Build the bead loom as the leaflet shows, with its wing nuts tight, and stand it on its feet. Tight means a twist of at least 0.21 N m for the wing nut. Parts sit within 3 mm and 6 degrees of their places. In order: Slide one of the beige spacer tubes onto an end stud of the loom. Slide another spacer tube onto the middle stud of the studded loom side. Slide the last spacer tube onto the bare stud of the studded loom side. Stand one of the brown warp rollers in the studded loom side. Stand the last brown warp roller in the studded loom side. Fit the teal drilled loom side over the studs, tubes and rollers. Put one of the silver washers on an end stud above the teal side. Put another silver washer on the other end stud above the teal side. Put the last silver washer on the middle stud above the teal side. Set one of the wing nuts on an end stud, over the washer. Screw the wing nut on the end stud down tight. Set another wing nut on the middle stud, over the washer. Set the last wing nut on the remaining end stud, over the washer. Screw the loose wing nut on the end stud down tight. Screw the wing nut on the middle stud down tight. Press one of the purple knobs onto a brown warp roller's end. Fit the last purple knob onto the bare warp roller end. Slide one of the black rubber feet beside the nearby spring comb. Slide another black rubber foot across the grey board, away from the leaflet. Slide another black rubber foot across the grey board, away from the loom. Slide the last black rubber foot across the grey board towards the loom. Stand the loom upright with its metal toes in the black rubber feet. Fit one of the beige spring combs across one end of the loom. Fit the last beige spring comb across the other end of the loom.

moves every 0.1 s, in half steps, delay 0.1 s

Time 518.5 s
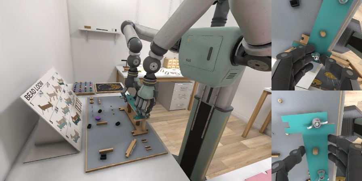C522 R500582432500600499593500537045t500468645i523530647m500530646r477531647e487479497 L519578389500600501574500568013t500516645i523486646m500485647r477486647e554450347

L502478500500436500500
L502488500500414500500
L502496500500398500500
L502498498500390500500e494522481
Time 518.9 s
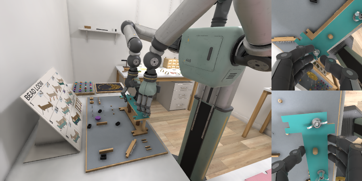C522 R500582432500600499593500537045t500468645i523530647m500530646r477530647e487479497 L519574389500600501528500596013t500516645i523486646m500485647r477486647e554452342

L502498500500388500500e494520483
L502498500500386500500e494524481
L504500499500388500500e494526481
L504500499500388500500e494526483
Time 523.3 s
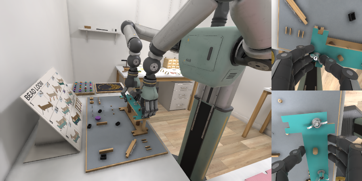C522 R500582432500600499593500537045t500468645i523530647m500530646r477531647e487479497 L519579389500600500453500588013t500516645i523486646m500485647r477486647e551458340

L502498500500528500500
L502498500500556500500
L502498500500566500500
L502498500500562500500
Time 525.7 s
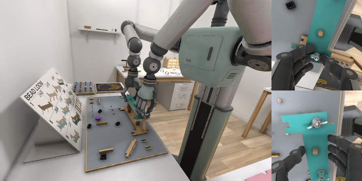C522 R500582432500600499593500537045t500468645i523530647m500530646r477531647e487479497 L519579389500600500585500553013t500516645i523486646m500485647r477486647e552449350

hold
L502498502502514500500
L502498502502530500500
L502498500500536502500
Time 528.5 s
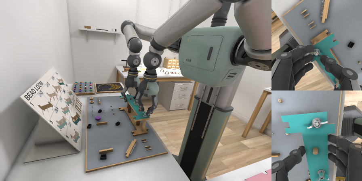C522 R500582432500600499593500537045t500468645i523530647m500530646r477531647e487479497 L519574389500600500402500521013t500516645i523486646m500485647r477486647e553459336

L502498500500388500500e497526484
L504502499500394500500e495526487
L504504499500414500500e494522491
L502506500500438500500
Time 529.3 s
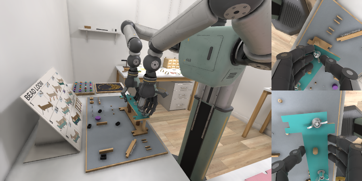C522 R500582432500600499593500537045t500468645i523530647m500530646r477531647e487479497 L519578389500600500431500428013t500516645i523486646m500485647r477486647e550469332

L502510500500532500500
L502502502500560502500
L504498501500572502500e503482512
L504498499500574500500e501480514
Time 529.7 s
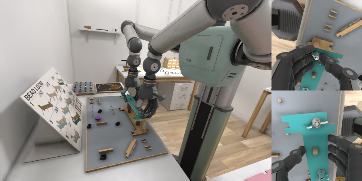C522 R500582432500600499593500537045t500468645i523530647m500530646r477531647e487479497 L519579389500600500413500452013t500516645i523486646m500485647r477486647e550469333

L502498500500576500500e501482512
L502498502500570500500
L502498500500544500500
hold
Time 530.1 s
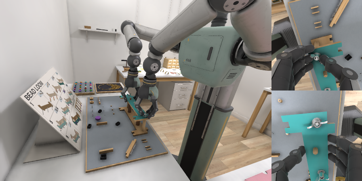C522 R500582432500600499593500537045t500468645i523530647m500530646r477531647e487479497 L519579389500600499400500501013t500516645i523486646m500485647r477486647e550465335

hold
hold
L502500500500520500500
L502500500500540500500
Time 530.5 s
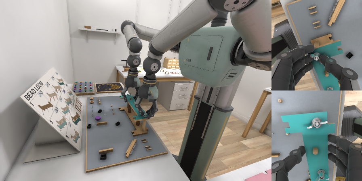C522 R500582432500600499593500537045t500468645i523530647m500530646r477531647e487479497 L519579389500600500400500509013t500516645i523486646m500485647r477486647e551464336

L502498502500548500500
L504498501500544502500
L504498499500528502500
hold
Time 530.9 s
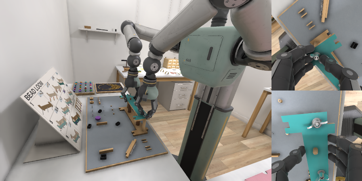C522 R500582432500600499593500537045t500468645i523530647m500530646r477531647e487479497 L519579389499600500407499538013t500516645i523486646m500485647r477486647e551462337

hold
hold
L502500502500520500500
L502500502500540500500e499490513
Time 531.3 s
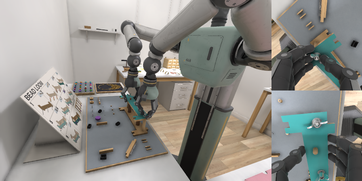C522 R500582432500600499593500537045t500468645i523530647m500530646r477531647e487479497 L519579389499600500410499543013t500516645i523486646m500485647r477486647e551462337

L502500500500548500500
L502500502500544500500
L504500501500528500500
L504500499500512500500
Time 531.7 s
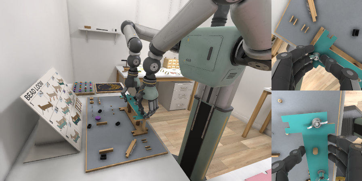C522 R500582432500600499593500537045t500468645i523530647m500531646r477531647e487479497 L519579390499600501425499566018t500519646i523486646m500484647r477486647e551460339

hold
hold
L500502492498472500500
L500502492498444500500
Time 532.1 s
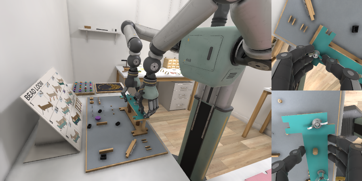C522 R500582433500600499593500537045t500468645i523530647m500530646r477530647e487479497 L520579390499600500425499566016t500519646i523486646m500485647r477486647e551460339

L500502492500434500500
L503502493500436500500e498514492
L503502497500460500500
hold
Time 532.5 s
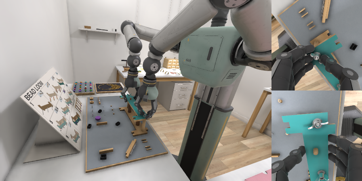C522 R500582432500600499593500537045t500468645i523531647m500531646r477531647e487479497 L519579389499600500404499527014t500517645i523486646m500485647r477486647e551463336

hold
L502498500500498500500t500498500i500501500m500502500r500502500
Lt500498499
L502498500500500500500t500493497i500503499m500504498r500504498
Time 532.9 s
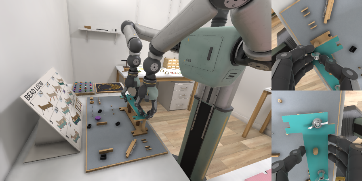C522 R500582432500600499593500537045t500468645i523531647m500531646r477531647e487479497 L519579389499600500403500524012t500516645i523486646m500486647r477487647e551463336

Lt500498500i500502500m500502500r500501500
Lt500496499m500503499r500502499
Lt500493498i500503499m500505499r500504499
L502502502500502500500t500500501i500501500m500501500r500500501
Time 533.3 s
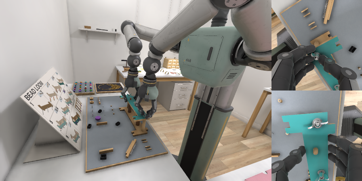C522 R500582432500600499593500537045t500468645i523530647m500531646r477531647e487479497 L519579389499600499403499524006t500512644i523489646m500488646r477490646e551463336

L502504502500512500500t500499500i500501500m500502500r500501500
L504506501500520500500t500496498i500502499m500504499r500501499
L504504501500516500500i500503499
Lt500496499i500502500m500504499r500501500
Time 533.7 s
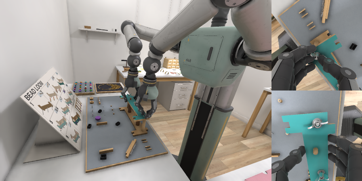C522 R500582432500600499593500537045t500468645i523530647m500531646r477531647e487479497 L519579389499600500405499532005t500511643i523490646m500488646r477491645e551462337

hold
hold
L504504501500516500500t500499500m500502500
L504504501500530500500i500499500
Rt500505499r500497499 L504506501500524500500t500500501m500503500r500498500
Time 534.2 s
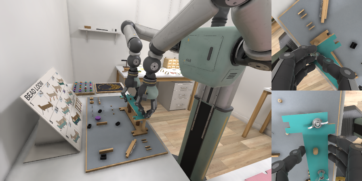C522 R500582432500600499593500537046t500467645i523531647m500531647r477531647e487479497 L519579389499600500408499540005t500510643i523491646m500488646r477492646e551461337

Rt500506499i500496499m500496500r500496499 Lt500501500m500501500r500499500
Ri500497499 Lt500501500i500499500r500498500
Rt500504500m500497500r500497500
Rt500502500i500498500m500498500r500498500 L502502500500506500500t500499500
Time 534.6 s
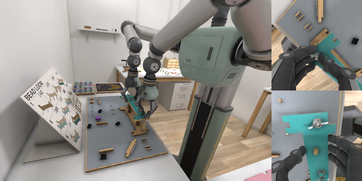C522 R500582432500600499593500536043t500470645i523530646m500530647r477530646e487479497 L519579389499600500411499546007t500513644i523490646m500488646r477490646e551462337

Rt500501500i500499500m500499500r500499500 L502500502500518500500t500496499i500501500m500503499r500501500
L502500502500528500500t500495499
Rt500501500 L502500502500524500500t500494498m500504499
Rt500502500 Lr500501500
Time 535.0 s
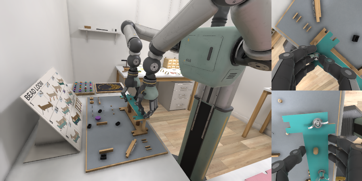C522 R500582432500600499593500537045t500468645i523531646m500531647r477531646e487479497 L519579389499600500417500556007t500512644i523491646m500487646r477491646e551461338

Rt500504500i500497500m500497500r500497500 Lt500497499m500504499
Rt500504499m500497499 Lt500498499i500499500m500504499r500499500
Lt500499500m500503499
Rt500501500i500500501m500501500r500500501 Lt500499500
R504504499t500487502i500513502m500513502r500513502 Lt500501500i500498500m500501499r500498500
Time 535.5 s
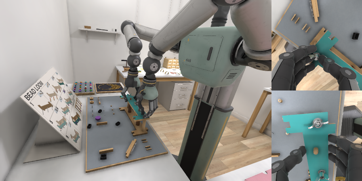C522 R500582432500600499593500537044t500469645i523531647m500531646r477531647e487479497 L519579389499600500418500557008t500513645i523490646m500487647r477490646e551461338

Rt500473501i500526500m500526501r500526500 Lt500502500i500496501m500500499r500496501
R502502498t500472500i500528499m500528500r500528499 Lt500503500m500499500
Rt500476498i500519498m500520498r500520498 L504498499500490500500
R500496498 L504498499500470500500
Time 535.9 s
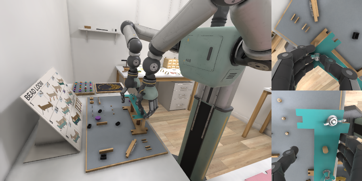C522 R500583432500600499593500537092t500446646i523556647m500556648r477556648e487480497 L519579389500600500418500557011t500515645i523487647m500487646r477487647e551461338

R500496498t500493499 L503494497500454500500i500499500
R497498497 L502490498500448500500e501504496
R495500497i500501500 L502486498498452500500
R495498497 L502480500498464500500
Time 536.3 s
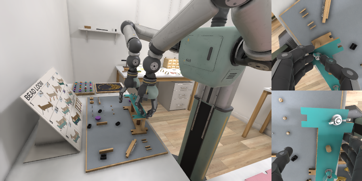C522 R499583432500600499593500537107t500437645i523561647m500562646r477561647e487480497 L519578389500600500404500526012t500516645i523486647m500486647r477486647e551462336

R498498500498498500500 L502474500500468502500
R500500502496498499500 L502474498500466502500
R500500508493500497500 L502482502500460500500
R497500515487500495500 L501490506500450500500
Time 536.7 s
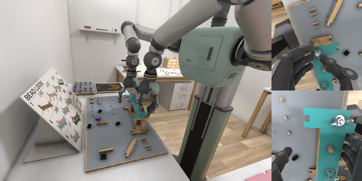C522 R498583432501600496593500537108t500436645i523563646m500562646r477561647e487480500 L519573389499600499400499496012t500516645i523486647m500486647r477486647e553461335

R493500522482500494500 L496498511500444500500
R490502529478500493500 L494498520500444500500e488512511
R490502531476500491500 L491498526500444500500e483512518
R491502533474498491500 L488498531500442500500e482514520
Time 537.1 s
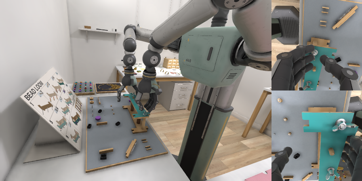C522 R496583437507598481593500536109t500436645i523563646m500563646r477562647e493485519 L518572393500600499411499455012t500516645i523486647m500486647r477486647e551463336

R491500533471498490500 L489498535500442500500
R491500533471500490500 L488498539500444500500
R490500531471500490500 L489498541500444500500
R490502529474498491500 L487500542500442500500
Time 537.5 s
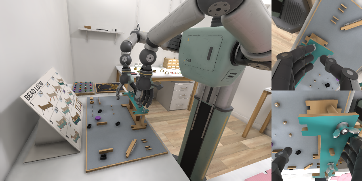C522 R494583442514592464593500536110t500436645i523563646m500564646r477562646e501490533 L515572400500600499434499425012t500516645i523486647m500486647r477486647e547466341

R491504526476498493500 L487500542500442500500
R493504522478500493500 L487500544500444502500
R496506519483500496500 L488500539500444502500e485516534
R497504513485500499500 L488500537500442500500e486514532
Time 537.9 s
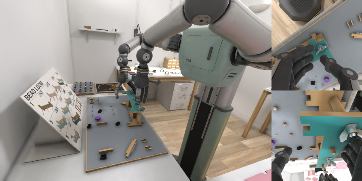C522 R492583447520584449593499536110t500436645i523565646m500564646r477562646e512495545 L511573410500600499476499403012t500516645i523486647m500486647r477486647e542471350

L488500531500442500500e488514529
R500502502496498501500 L491500526500444500500e492498528
L494498520500444502500e495494522
L497496513500444502500e496504511
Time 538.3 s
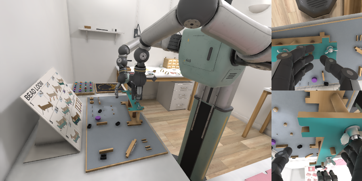C522 R492583448521582447593500536109t500436645i523564646m500563646r477562646e513496547 L509573416501600499514499401012t500516645i523486647m500486647r477486647e540472355

L501498506500456500500e497512503
L502498502500478500500e498508500
Le500502500
hold
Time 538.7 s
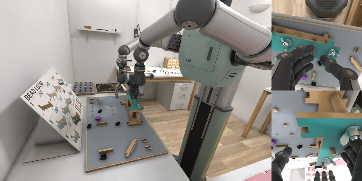C522 R492583448521582447593500536109t500436645i523563646m500563646r477562646e513496547 L508573417501600500539499408012t500516645i523486647m500486647r477486647e540473356

hold
hold
R513498505498506500500
R527496511498512500500
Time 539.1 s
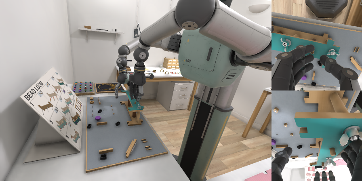C522 R492583448520582446593500536108t500436645i523563646m500562646r477562646e514496547 L508573417501600500539499408012t500516645i523486647m500486647r477486647e540473356

R534496513498514500500
R530496514498512502500
R515496521500508500500
R501498533
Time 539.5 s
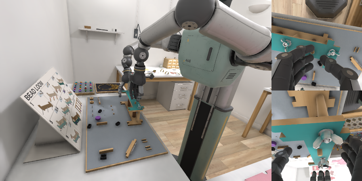C522 R497583452515582444596501527108t500436645i523562647m500562646r477562646e521498553 L509572418501600499538499408012t500516645i523486647m500486647r477486647e540473356

R492500537500500500500
R490500537
R490498537
R492498537
